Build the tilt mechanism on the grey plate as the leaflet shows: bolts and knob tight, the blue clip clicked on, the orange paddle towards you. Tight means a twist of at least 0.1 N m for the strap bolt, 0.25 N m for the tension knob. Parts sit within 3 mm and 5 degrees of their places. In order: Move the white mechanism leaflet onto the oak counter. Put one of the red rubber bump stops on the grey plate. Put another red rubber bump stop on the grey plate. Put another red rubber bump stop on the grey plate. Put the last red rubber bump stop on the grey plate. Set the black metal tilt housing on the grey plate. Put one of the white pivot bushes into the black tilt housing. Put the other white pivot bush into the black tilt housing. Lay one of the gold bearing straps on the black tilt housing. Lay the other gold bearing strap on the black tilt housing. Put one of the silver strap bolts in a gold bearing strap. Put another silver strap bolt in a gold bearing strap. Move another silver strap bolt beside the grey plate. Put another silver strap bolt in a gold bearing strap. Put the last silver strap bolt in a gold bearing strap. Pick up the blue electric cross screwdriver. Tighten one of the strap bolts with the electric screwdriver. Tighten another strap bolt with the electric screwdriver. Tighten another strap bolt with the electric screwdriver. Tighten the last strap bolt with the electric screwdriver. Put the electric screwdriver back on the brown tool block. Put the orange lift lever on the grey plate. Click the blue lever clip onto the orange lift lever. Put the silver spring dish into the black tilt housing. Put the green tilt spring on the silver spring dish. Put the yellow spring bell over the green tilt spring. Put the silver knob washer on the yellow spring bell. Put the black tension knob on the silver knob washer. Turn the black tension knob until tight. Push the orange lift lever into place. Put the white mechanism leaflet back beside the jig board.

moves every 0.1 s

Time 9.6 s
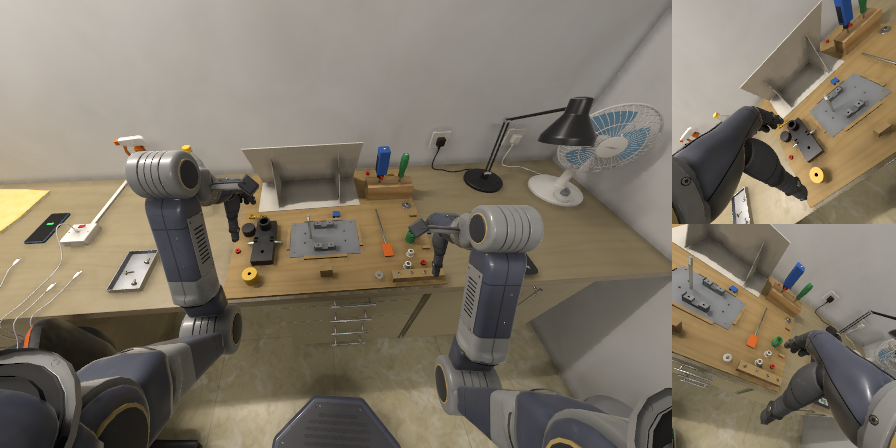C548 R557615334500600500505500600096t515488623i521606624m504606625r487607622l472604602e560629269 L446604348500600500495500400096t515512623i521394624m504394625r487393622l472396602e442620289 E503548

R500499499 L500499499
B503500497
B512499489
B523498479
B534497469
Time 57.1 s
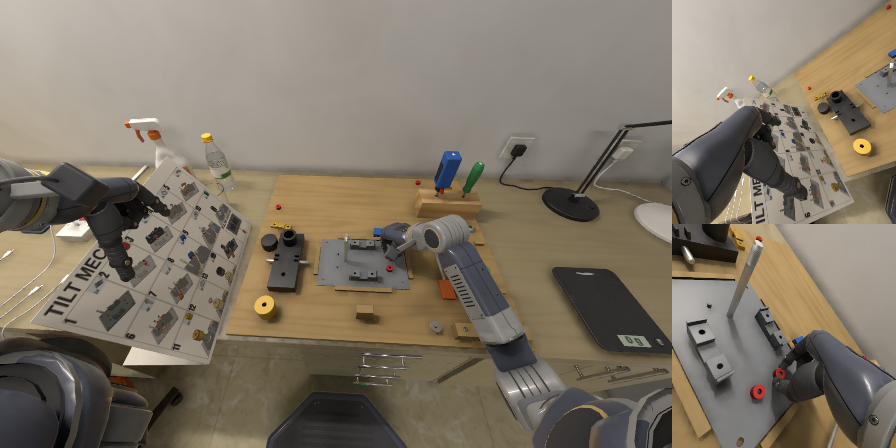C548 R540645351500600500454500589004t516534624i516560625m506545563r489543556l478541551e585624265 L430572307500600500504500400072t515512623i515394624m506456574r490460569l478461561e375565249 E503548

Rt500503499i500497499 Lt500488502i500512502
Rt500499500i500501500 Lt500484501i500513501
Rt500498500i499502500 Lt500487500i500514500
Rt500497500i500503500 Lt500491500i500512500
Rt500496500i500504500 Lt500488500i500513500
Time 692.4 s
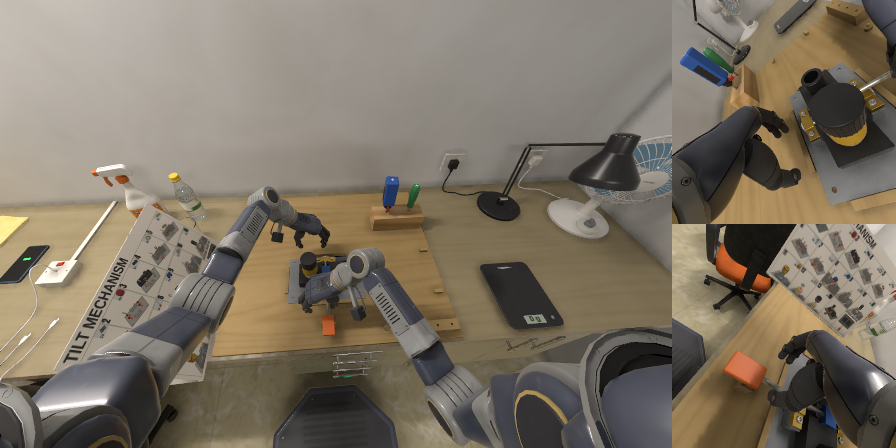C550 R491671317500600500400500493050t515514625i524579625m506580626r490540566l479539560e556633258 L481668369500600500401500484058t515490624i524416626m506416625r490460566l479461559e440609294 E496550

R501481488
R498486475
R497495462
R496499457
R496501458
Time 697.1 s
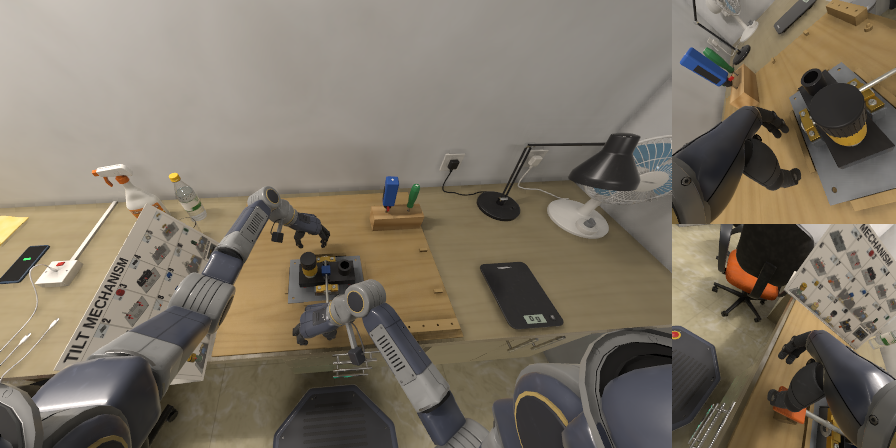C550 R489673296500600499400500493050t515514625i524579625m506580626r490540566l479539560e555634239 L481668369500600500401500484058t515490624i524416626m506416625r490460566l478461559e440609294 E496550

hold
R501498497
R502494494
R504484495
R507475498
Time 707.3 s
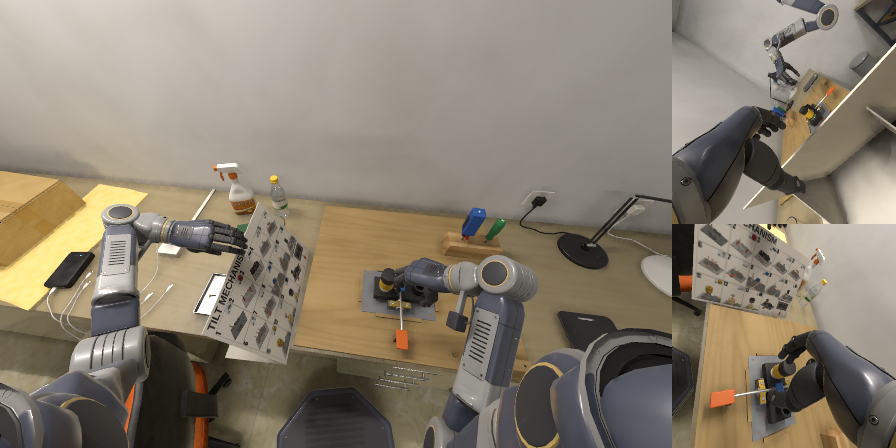C550 R548643314500600500424500565050t515514625i524579625m506580626r490540566l479539560e550634240 L429638342550584522414546522082t515503624i521409626m504403625r488406622l472407608e409614271 E496550

L505513497t500487500i500512500m500512500r500511500l500508502e499502494
L508515496500499500500t500489500i500510500m500512500r500511500l500516502e502504495
L509515497t500488500i500511500m500512500r500511500l500515501
L509513498t500488500i500511500m500512500r500512500l500510500
L507510499t500490500i500505500m500511500r500507500l500503500
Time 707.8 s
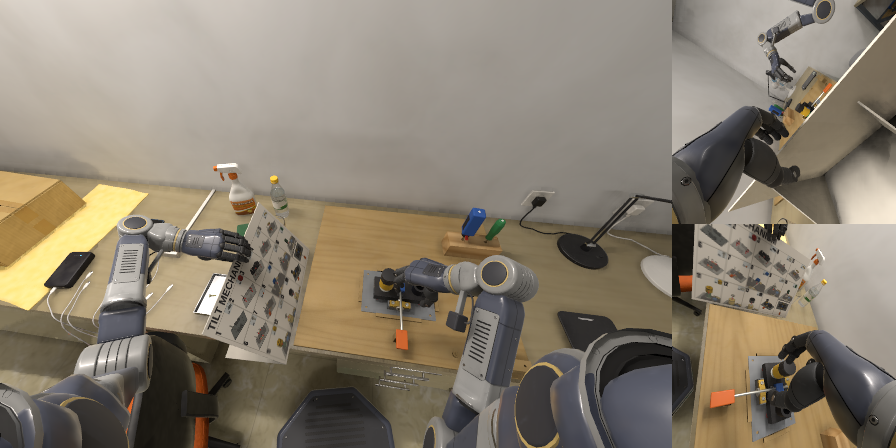C550 R548643314500600500424500565050t515514625i524579625m506580626r490540566l479539560e550634240 L433646341550584522414546521045t515484625i521425626m504422625r488423622l472425609e410617268 E496550

L505507499t500497500i500504500m500505500r500505500l500501500
Lt500497500m500504500r500503500
Lt500499500i500502500m500501500
Lt501492499i500505499m500503500
Lt500497500i500502500m500501500
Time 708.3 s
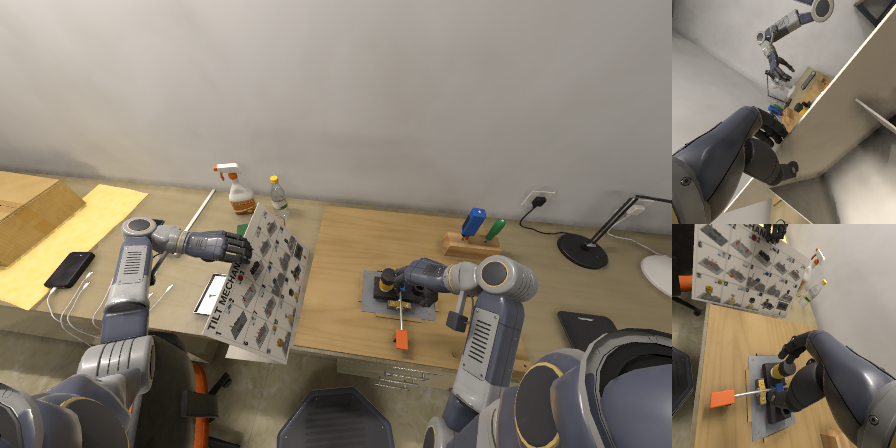C550 R548643314500600500424500565050t515514625i524579625m506580626r490540566l479539560e550634240 L433647341550584522414546521034t515478624i521430625m504428625r488427622l472425609e411617268 E496550

Lt500495500i500505500m500505500r500506500l500504500
Lt500497500i500504500m500505500
Lt500496500i500506500m500505500r500506500l500505500
Lt500496500i500505500m500505500r500506500l500505500
Lt500496500i500505500m500505500r500506500l500505500
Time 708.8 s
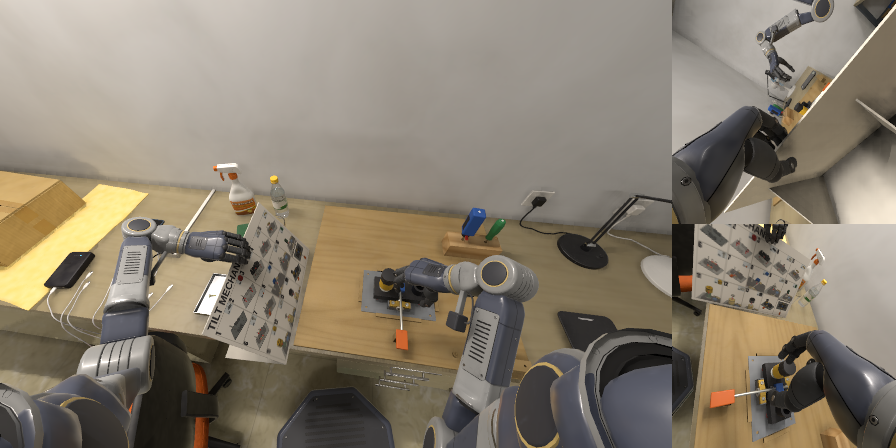C550 R548643314500600500424500565050t515514625i524579625m506580626r490540566l479539560e550634240 L433647341550584522414546521021t515472624i521437626m504435625r488435622l472432609e410617268 E496550

Lt500496500i500506500m500505500r500506500l501506500
Lt500496500i500505500m500505500r500506499l501506500
Lt500496500i500506500m500505500r500506499l500506500
Lt500496500i500506500m500505500r500506500l500506500
Lt500496500i500506500m500505500l500506500
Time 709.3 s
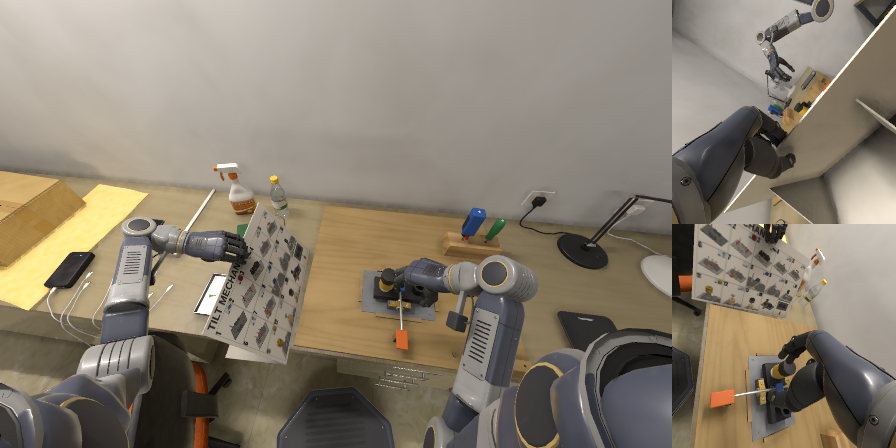C550 R548643314500600500424500565050t515514625i524579625m506580626r490540566l479539560e550634240 L433647341550584522414546521008t515467624i521444626m504443626r488445622l472441610e410617268 E496550

Lt500495500i500501500m500505500r500505500l500506500
Lt500495500m500505500l500505500
Lt500495500i500500499m500505500
Lt499495500m500501499r500501500
Lt499498500i500503499m500502499r500502500l500502500
L501499499t501487495i499510497m500505497r500504500l500504500
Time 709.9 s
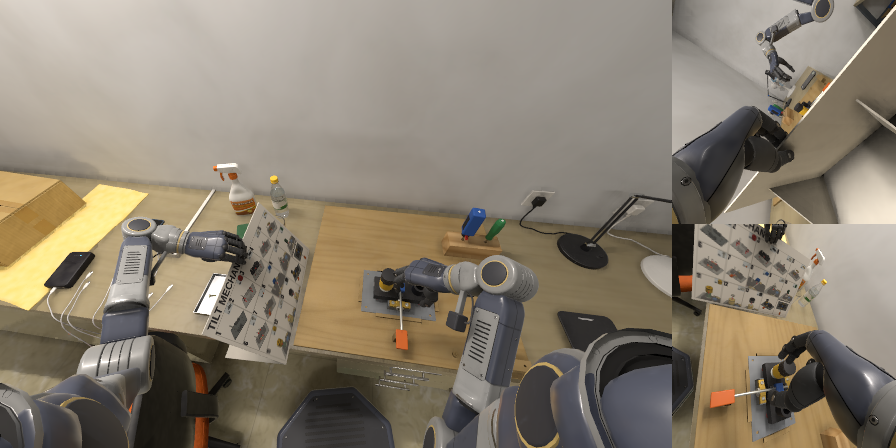C550 R548643314500600500424500565050t515514625i524579625m506580626r490540566l479539560e550634240 L433647341550584522414546521000t515461625i521444626m504446626r487449622l472447610e410617268 E496550

L502498499500500501500t503474487i499517493m500510495r501506498
L504498498t505464480i498521490m501512494
L507496498501500503500r501505497
L511494498501500505500
L516491498500500506500
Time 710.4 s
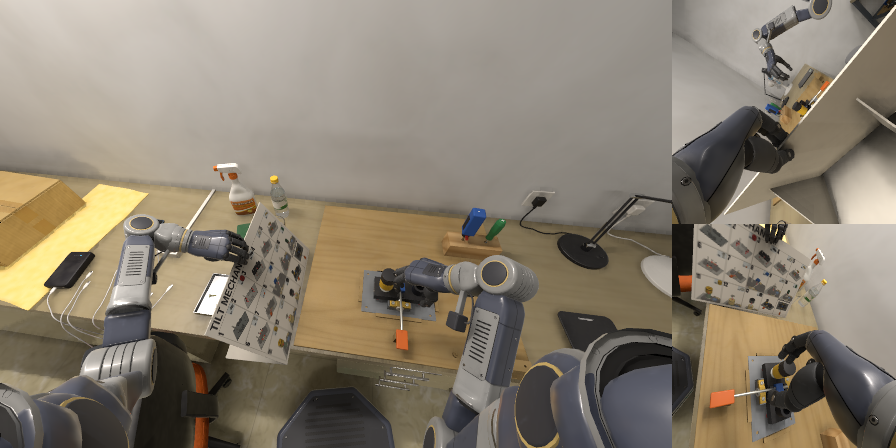C550 R549643314500600500424500565050t515514625i524579625m506580626r490540566l479539560e550634240 L436646341546586523412542522000t517460624i522447625m507449625r488451621l472451610e412618267 E496550

L521490497500500508500r501504498
L524488497501500509500
L525487497501500510500
L524484497501499509500
L521479497501498508500
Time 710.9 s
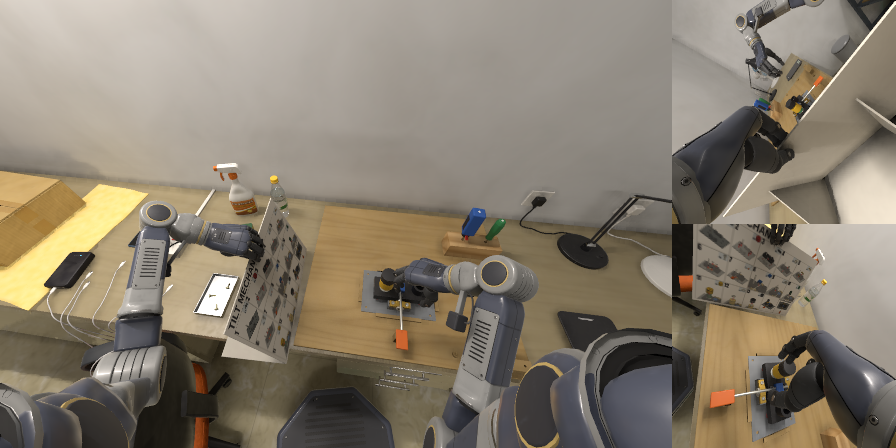C550 R548643314500600500424500565050t515514625i524579625m506580626r490540566l479539560e550634240 L447640340531592524406526521000t517460624i522447625m507449625r488451621l472451610e415621265 E496550

L517473497500496506500
L513468498500494504500
L509462498500491503500e494494506
L505457498500488501500e492493507
L502453498500486500500e492491508
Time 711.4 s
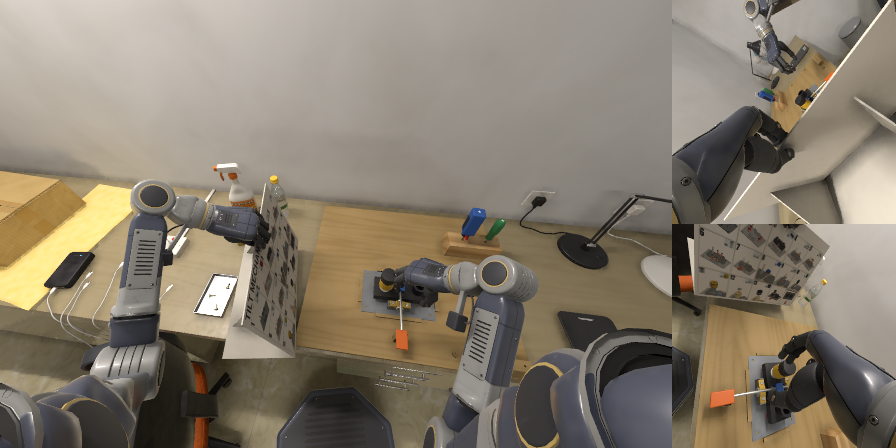C550 R548643314500600500424500565050t515514625i524579625m506580626r490540566l479539560e550634240 L453622339520594527402518508000t517459624i522447625m507449625r488452621l472451610e413619268 E496550

L501450498500484500500e492489511
L500451501500482500500e491487513
L497455504500482500500e490485515
L493462509500482500500e490483515
L489469515500482500500e490484514
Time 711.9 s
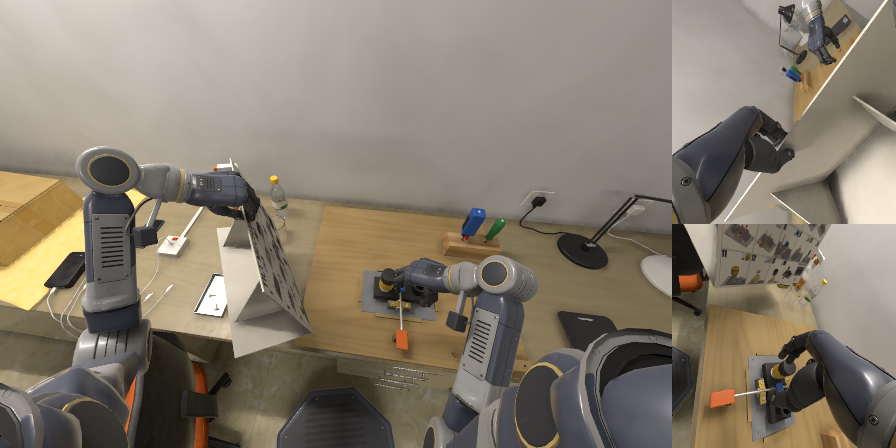C550 R548644314500600500424500565050t515514625i524579625m506580626r490540566l479539560e549634240 L451598342510594532405518476000t517459624i522447625m507449625r488452621l472451610e408612275 E496550

L484478520501482500500
L481487524501481500500
L480495526500482500500
L481502525500484500500
L483506521501487500500
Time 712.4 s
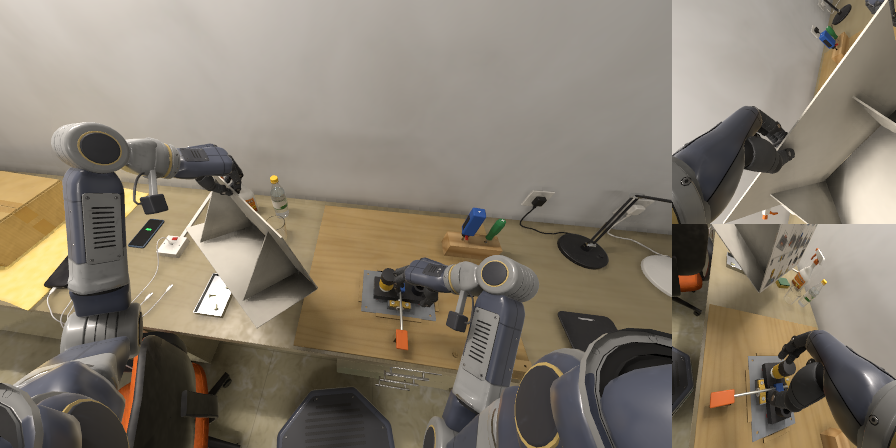C550 R549643314500600500424500565050t515514625i524579625m506580626r490540566l479539560e550634240 L441592355499594533418518446000t517459624i522447625m507449625r488452621l472451610e406606279 E496550

L487508516501489500500
L492508510500492501500
L497507505500494501500
L500504501
L501501499501499500500
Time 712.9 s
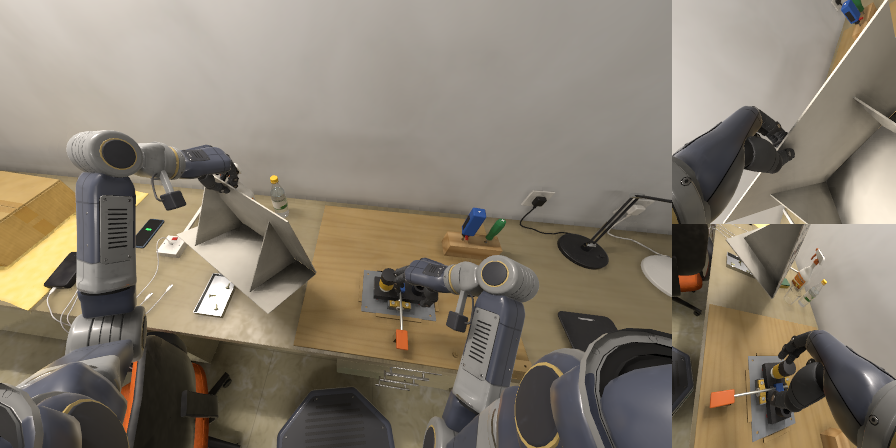C550 R549643314500600500424500565050t515514625i524579625m506580626r490540566l479539560e550634240 L436597361494594533426518435000t517459624i522447625m507449625r488452621l472451610e407608278 E496550

hold
hold
hold
hold
hold
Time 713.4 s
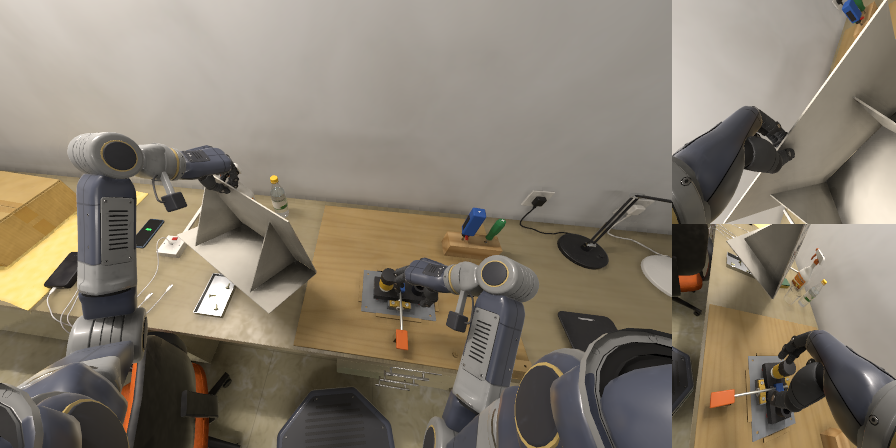C550 R548643314500600500424500565050t515514625i524579625m506580626r490540566l479539560e550634240 L436597361494594533426518435000t517459624i522447625m507449625r488452621l472451610e407609278 E496550

hold
L501498498
hold
hold
L501499498 B500499496
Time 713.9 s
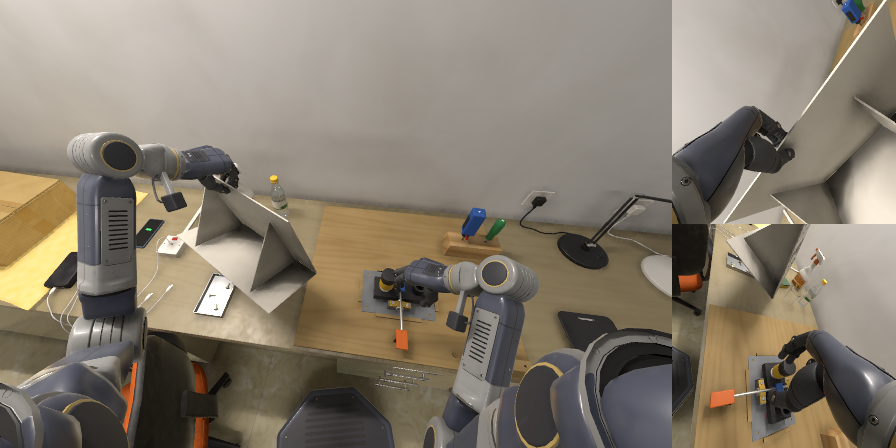C550 R548643314500600500424500565050t515514625i524579625m506580626r490540566l479539560e550634240 L436597361494594533426518435000t517459624i522447625m507449625r488452621l472451610e407609278 E496550

B500495483
B499490466
Lt502465480i497520490 B499486450
L506497499500500501500 B499484440
B498482436
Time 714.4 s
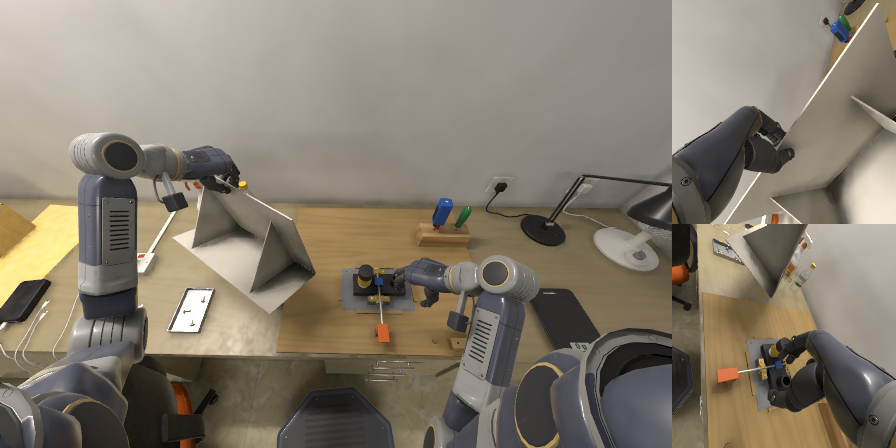C550 R549643314500600500424500565050t515514625i524579625m506580626r490540566l479539560e550634240 L437597361494594533426518435000t517459624i521446626m507449625r488452621l472451610e408608278 E496550

B498482438
Li498522490m498510495 B499485446
B499489459
B499494476
Lt501466481i497522489m501507497r500502499 B500497489
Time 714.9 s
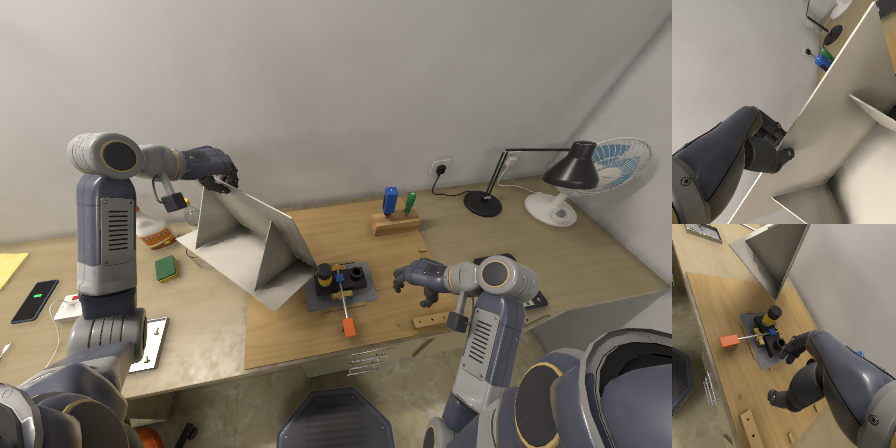C550 R548643314499600500424499565050t515514625i524579625m506580626r490540566l479539560e548634239 L436597361493594533426518435000t517459624i523446626m503450625r488453621l472451610e406609278 E496550

B501496485
B503491468
B504487451
Li498523489m501508496 B504484441
B504482437
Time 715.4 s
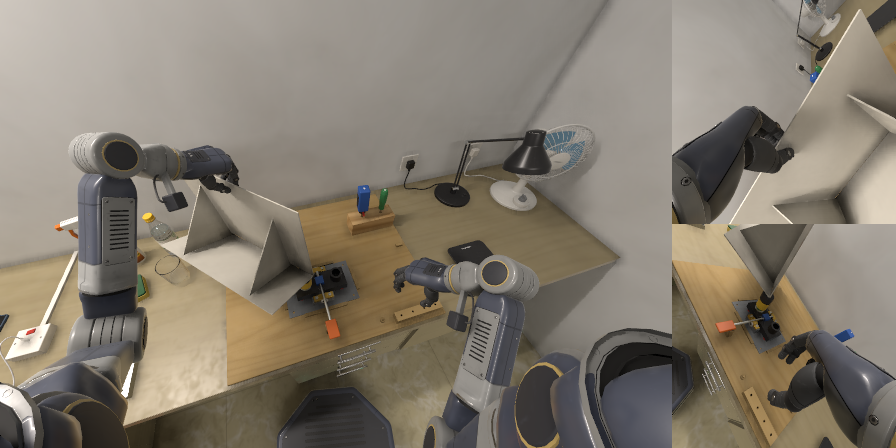C550 R549643314500600500424500565050t515514625i524579625m506580626r490540566l479539560e551634240 L437597361494594533426518435000t517458624i521445626m504449626r488453621l472451610e408608278 E496550

B504482439
B503485446
Lt500466481m500509495 B502489459
B501494476
hold
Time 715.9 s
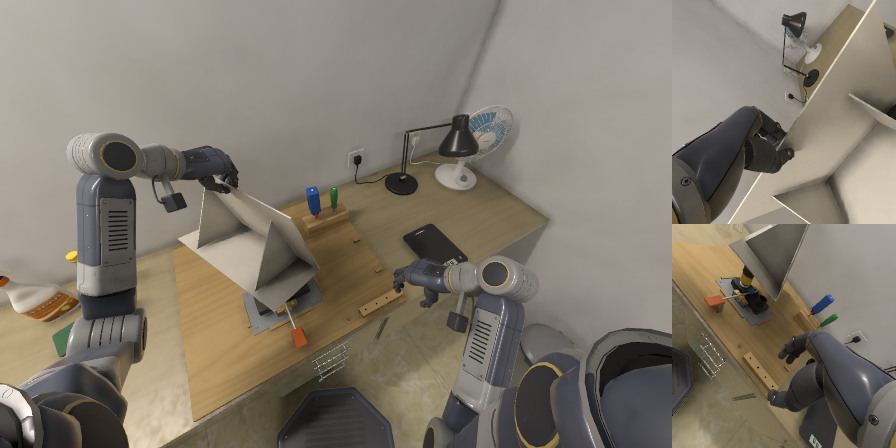C550 R548643313499600500424499565050t515514625i524579625m506580626r490540566l479539560e548634239 L436597360493594533426518435000t517459624i522446626m505449626r488453621l472451610e406609278 E496550

hold
hold
hold
hold
hold
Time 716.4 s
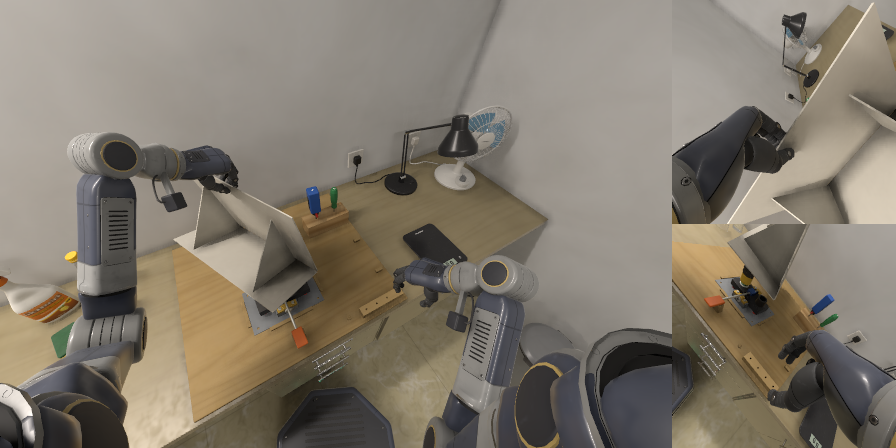C550 R549643314500600500424500565050t515514625i524579625m506580626r490540566l479539560e550634240 L436597361494594533426518435000t517459624i522446626m505449626r488453621l472451610e408608278 E496550

hold
hold
hold
L499500501500498500500
L497501503500497500500
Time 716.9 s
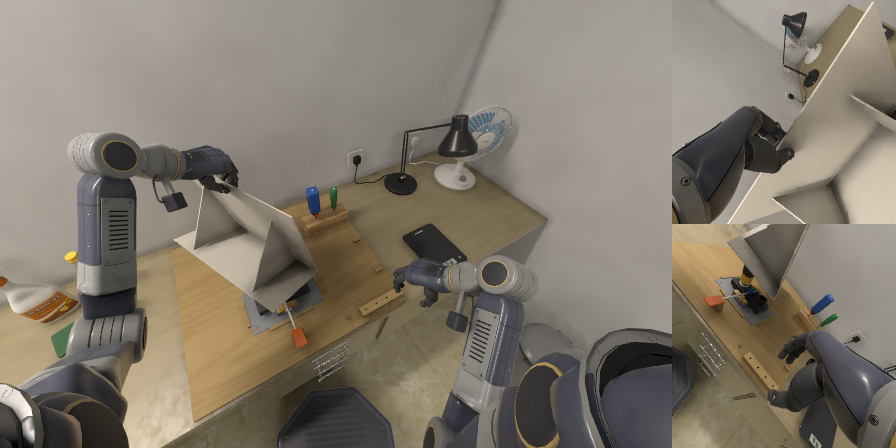C550 R549643314500600500424500565050t515514625i524579625m506580626r490540566l479539560e550634240 L436597361493594533427518434000t517459624i522446626m505449626r488453621l472451610e408609278 E496550

L495503506500494500500
L493505509500491500500
L490507513500489500500
L487508516501487501500
L485510518501485501500t499466481i497523488
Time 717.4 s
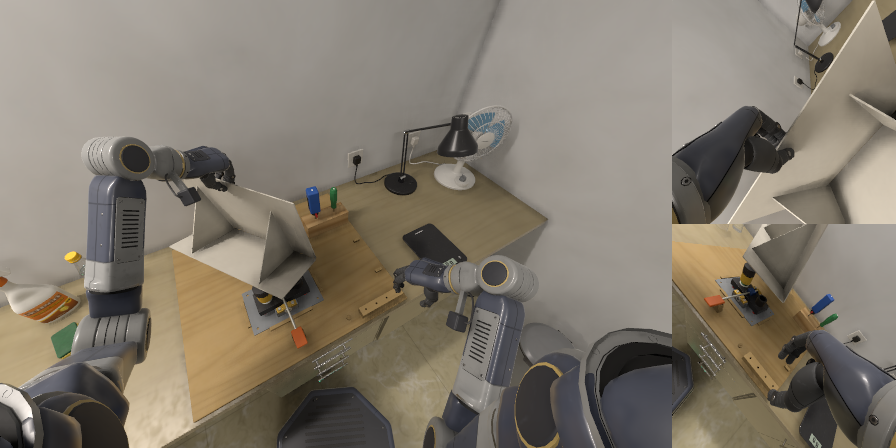C550 R548643314500600500424500565050t515514625i524579625m506580626r490540566l479539560e550634240 L431601368488594531440518422000t517459624i522446626m505449626r488453621l472451610e409609278 E496550

L484511520500483500500
L484512522500482500500
L484512522501482500500
L483512521501482500500
L483512521500482501500
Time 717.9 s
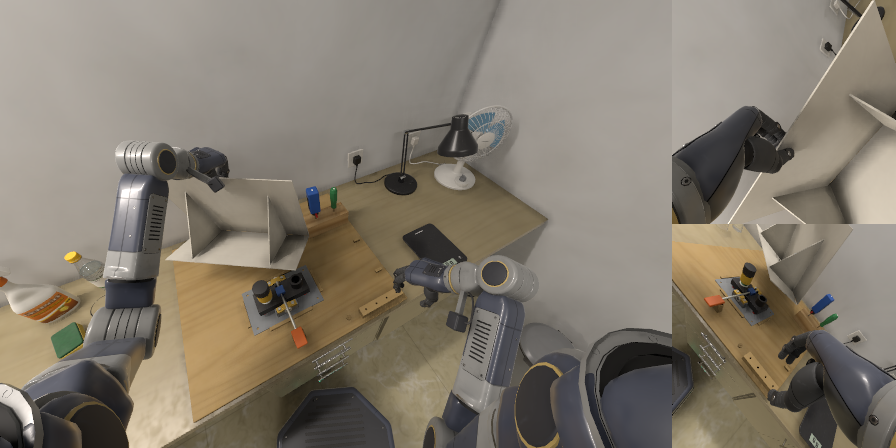C550 R548643314500600500424500565050t515514625i524579625m506580626r490540566l479539560e550634240 L421609380479594526468518407000t517459624i522446626m505449626r488453621l472451610e412609281 E496550

L483512522500482501500
L484512521501482501500
L484513520501482500500
L485515519501482500500
L486518518501482501500
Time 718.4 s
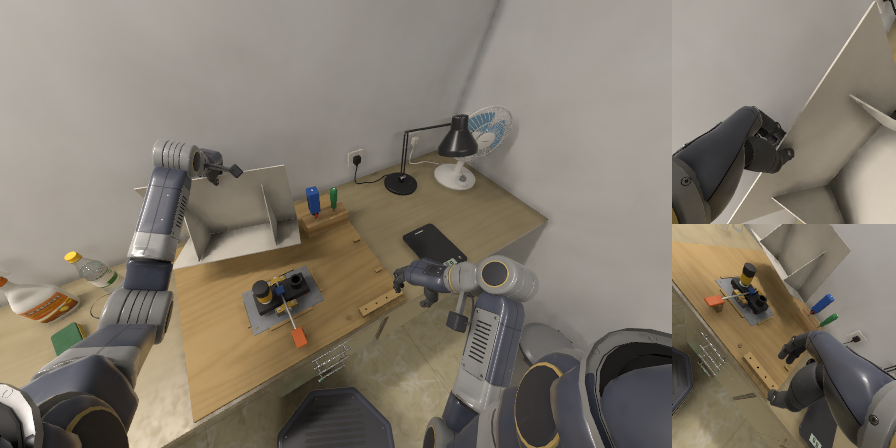C550 R548643314500600500424500565050t515514625i524579625m506580626r490540566l479539560e550634239 L411617391471594517501518402000t517459624i522446626m505449626r488453621l472451610e416606287 E496550

L488519517501482501500
L490519514500484500500t498466481r501502499
L491517512500485500500
L493515509501487501500
L495511507501490501500r500501500
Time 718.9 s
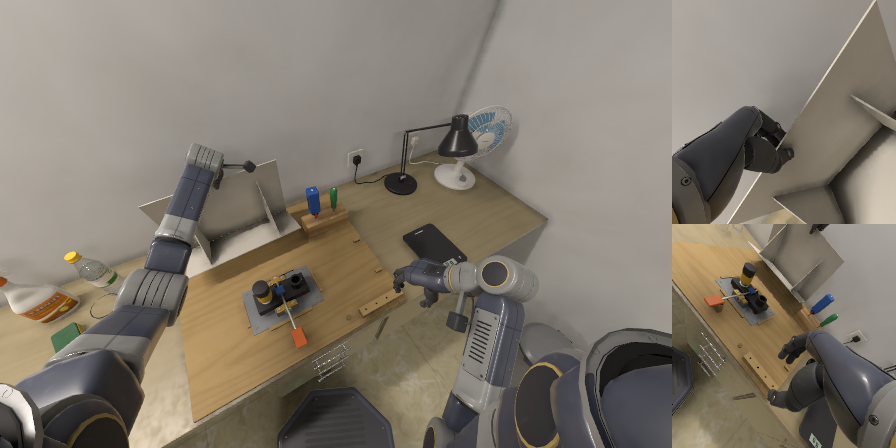C550 R548643314500600500424500565050t515514625i524579625m506580626r490540566l479539560e550634239 L405628399467594508529518406000t517459624i522446626m505449626r488452621l472451610e421603294 E496550

L496508504500494500500
L498504502500496500500
L499501500r500503499
hold
hold
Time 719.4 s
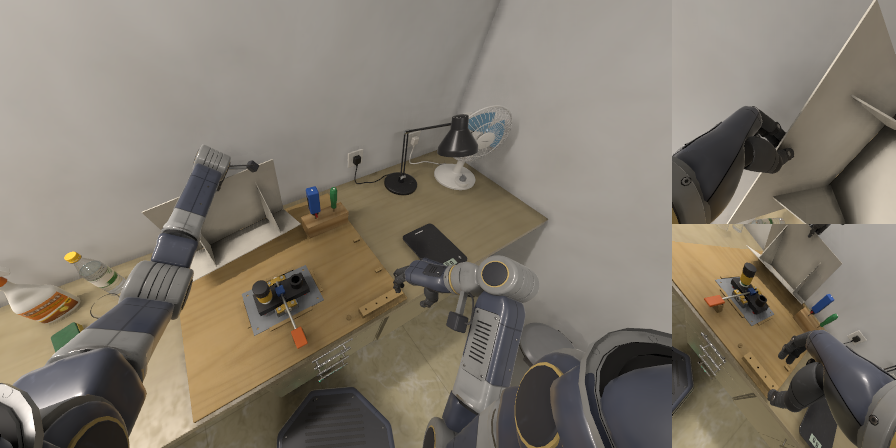C550 R548643314500600500424500565050t515514625i524579625m506580626r490540566l479539560e550634239 L404631401467594505536518408000t517459624i522446626m505449626r488452621l472451610e423601296 E496550

L501500498t498467481r501504498
L501503498500501501500
L501507499
L501509498500501501500
L505508493502502503500
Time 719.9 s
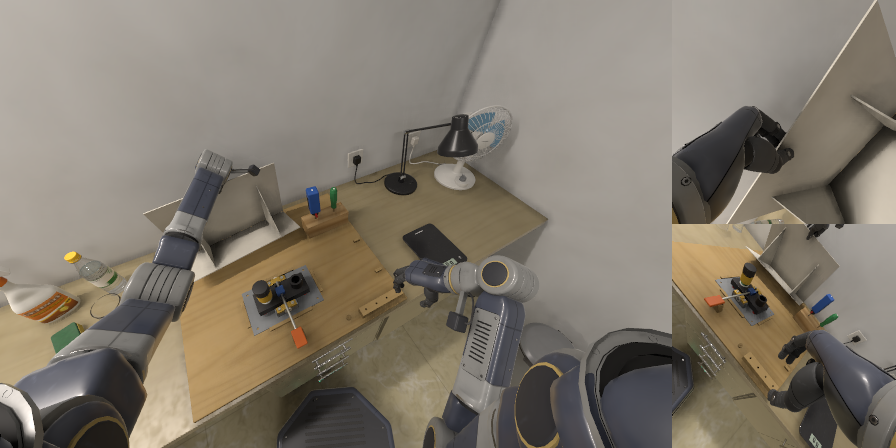C550 R548643314500600500424500565050t515514625i524579625m506580626r490540566l479539560e550634239 L404635401466594505535518408000t516459624i522446626m505449626r488452621l472451610e423602295 E496550

L508507487504502504500e496517484
L510508481507501504500e496523478
L512508477508500505500
L512510477508499505500
L510510480507499504500
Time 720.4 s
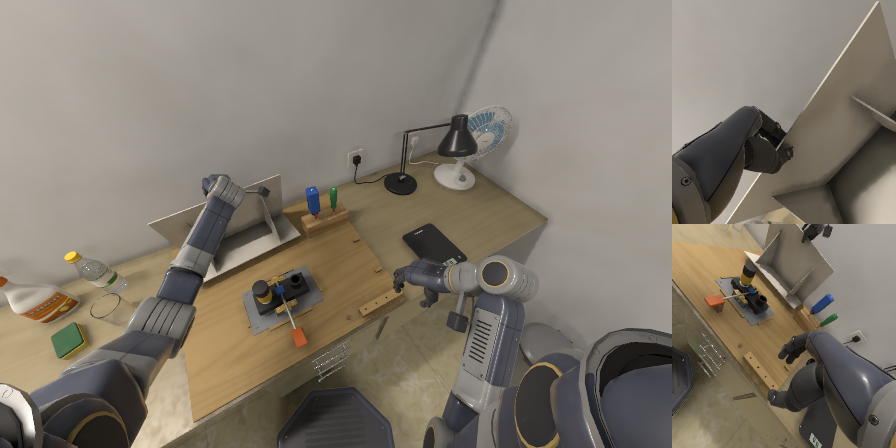C550 R548643314500600500424500565050t515514625i524579625m506580626r490540566l479539560e549634240 L409638392458589518531533411000t516458623i521447625m505449625r488452621l472451610e423615283 E496550

L508509483506500503500
L507509486505500503500
L505509487504500503500
L504510488504500503500
L503508491503499502500
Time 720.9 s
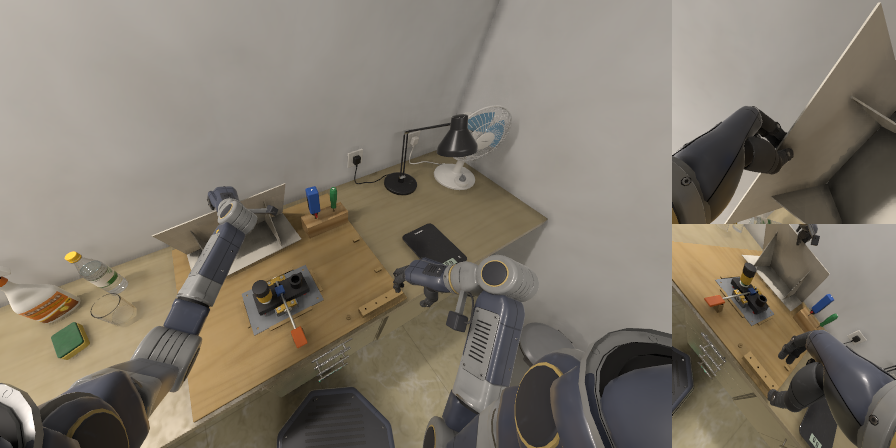C550 R548643314500600500424500565050t515514625i524579625m506580626r490540566l479539560e549634240 L413642385452584527528544415000t516459623i521446626m505449626r488452621l472451610e425622273 E496550

L502507493502499501500
hold
hold
hold
L500499499500500500500
hold
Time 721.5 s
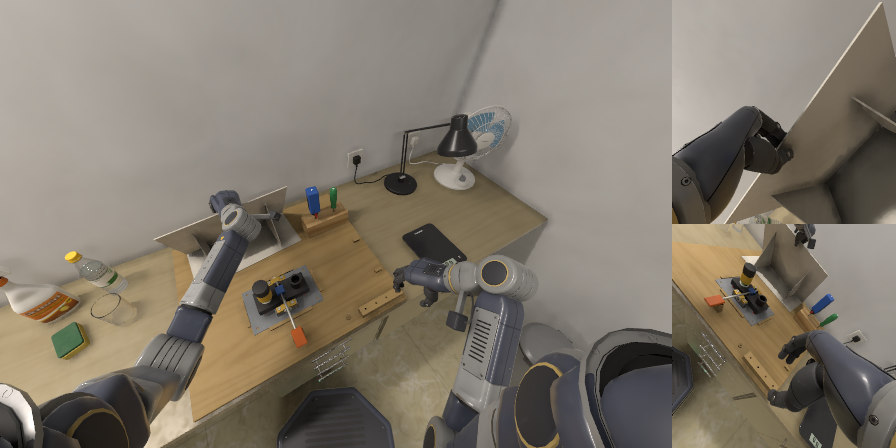C550 R548643314500600500424500565050t515514625i524579625m506580626r490540566l479539560e549634240 L414643384451582529528546416000t516459623i521446626m505449626r488452621l472451610e426624271 E496550

hold
hold
hold
L500498499
hold
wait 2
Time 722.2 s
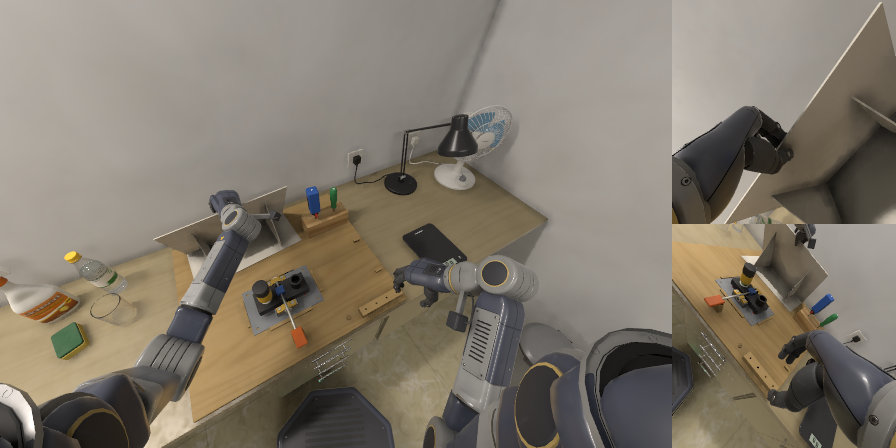C550 R548643314500600500424500565050t515514625i524579625m506580626r490540566l479539560e550634240 L414643384451582529528546416000t516459623i521446626m505449626r488452621l472451610e427624270 E496550

L501499498
Lt499479491i498514494m500506497r500502499
Lt500496499i500503499m500501499r500501500
L500499499t500501500i501499500m500499500r500499500l500499500
Lt500502500i501497500m500497500r500497500l500497500
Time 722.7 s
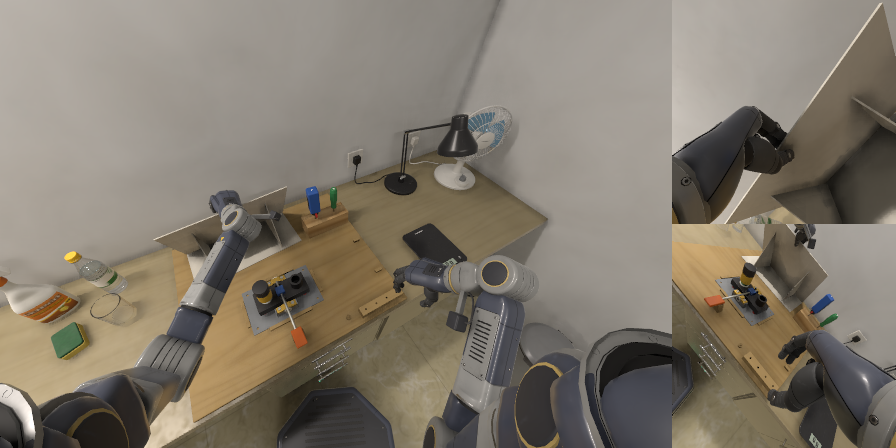C550 R548643314500600500424500565050t515514625i524579625m506580626r490540566l479539560e549634240 L414643384451582529528546416000t516461624i521445626m505448626r488452622l472451610e427624270 E496550

Lt499503500i500496500m500496500r500496500l500496500
Lt499505500i500494500m500492500r500492500l500493500
Lt499515499i500487499m500488499r500482501l500481500
Lt499526499i500482500m500478500r500474501l500476500
Lt499527498i500483500r500480500l500480500
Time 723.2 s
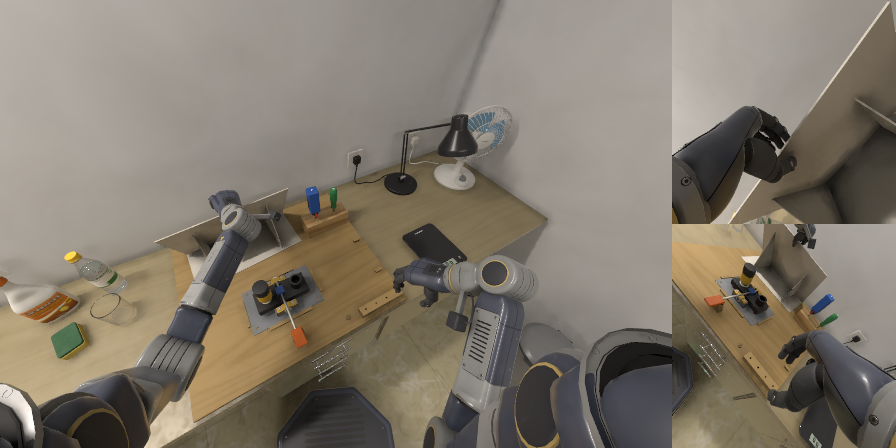C550 R548643314500600500424500565050t515514625i524579625m506580626r490540566l479539560e550634240 L414643384451582529528546416029t515477624i522431625m505433625r488433622l472431610e427624270 E496550

Lt500512500m499487500r500488499l501487499
Lt500500501
Lt500495501i499499500
Lr500499500
Lt500498500
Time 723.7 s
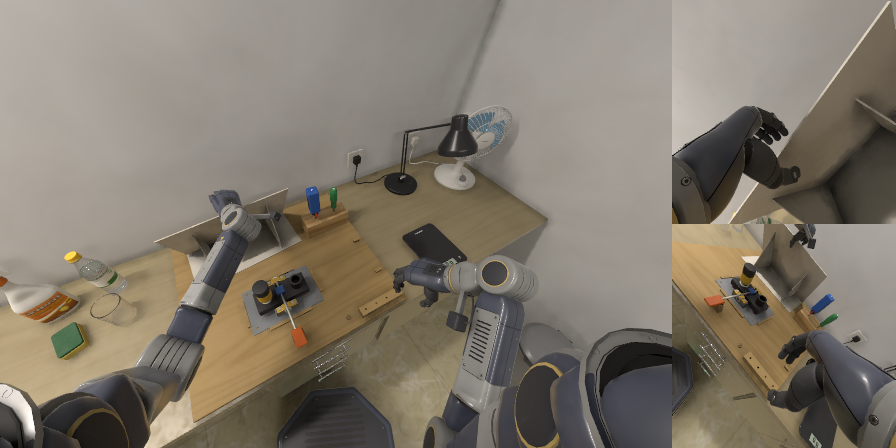C550 R548643314500600500424500565050t515514625i524579625m506580626r490540566l479539560e550634240 L414643384451582529528546416051t515487624i521421626m504420625r488421621l473419609e427624270 E496550

L500500499
L499502499
L499501498
L500495496499500500500
L504486492
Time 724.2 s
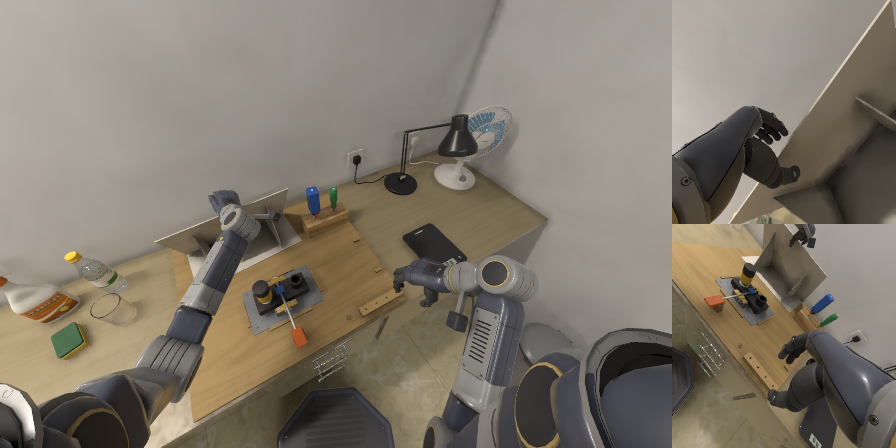C550 R548643314500600500424500565050t515514625i524579625m506580626r490540566l479539560e550634240 L414642383451583528528546415050t515486624i521421626m504420625r488420622l473418609e427624270 E496550

L507477487
L511474480
L516477471
L520482463
L523486457
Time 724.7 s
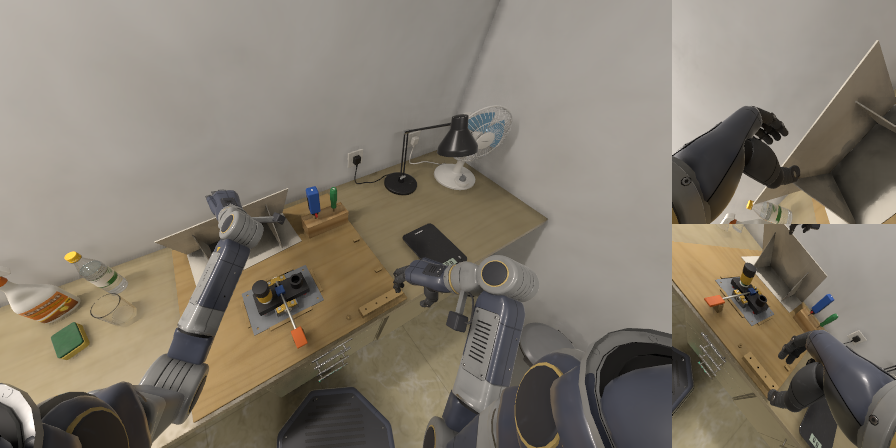C550 R548643314500600500424500565050t515514625i524579625m506580626r490540566l479539560e550634240 L422630368451583529528546416050t515486624i521421626m504420625r488420622l473418609e430628263 E496550

L522489458
L517493468500500500500
L511496479
L505498490
hold
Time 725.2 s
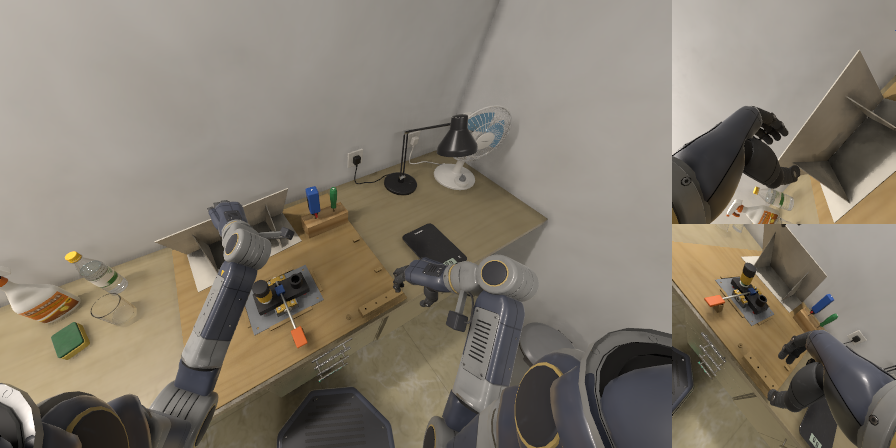C550 R548643314500600500424500565050t515514625i524579625m506580626r490540566l479539560e549634240 L429628356451583529528546416050t515486624i521421626m504420625r488420622l473418609e435632253 E496550

hold
hold
hold
hold
hold
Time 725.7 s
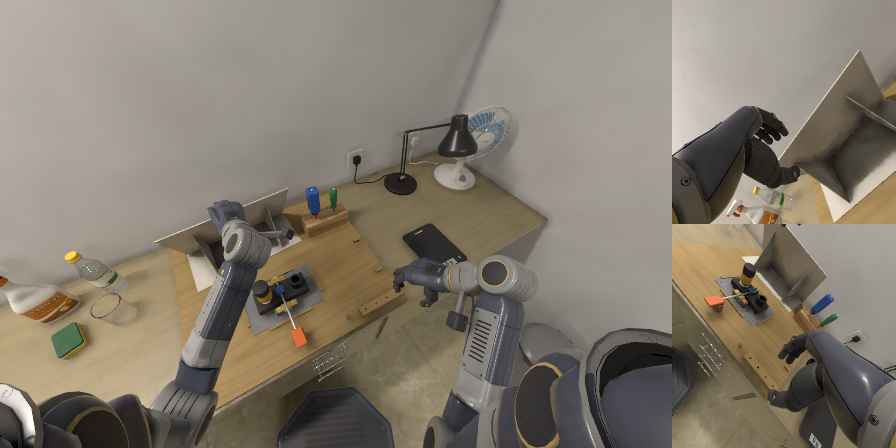C550 R548643314500600500424500565050t515514625i524579625m506580626r490540566l479539560e549634240 L429628356451583529528546416050t515486624i521421626m504420625r488420622l473418609e435632253 E496550

hold
hold
hold
